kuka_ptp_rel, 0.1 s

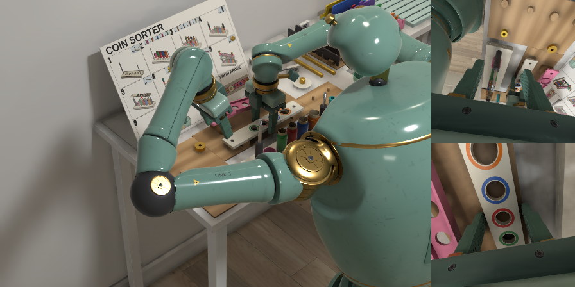R joints 106 15 -95 98 -123 103 141, 493 -14 19, 0 -1 -100, -100 0 0, 53. L joints 131 75 -82 129 164 -113 9, 373 249 218, 0 -34 -94, 100 0 0, 55. Torso joints 184. Base. Camera -605 1068 1241, 59 -49 -64, -64 -77 0

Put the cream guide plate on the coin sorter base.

R: PTP_REL {A1 -0.04, A2 0.20, A3 0.08, A4 0.31, A5 -0.14, A6 -0.14, A7 0.20}
R: GRIP(51.5)
